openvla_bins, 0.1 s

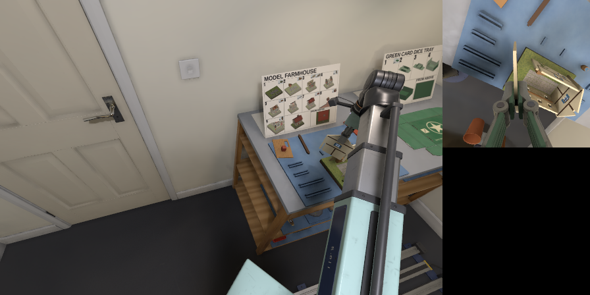R 449 -32 718, 0 63 78, 67 -57 46, 3. Base. Camera 1590, 0 -64 -77

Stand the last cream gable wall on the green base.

138 126 123 128 143 147 0 128 128 128
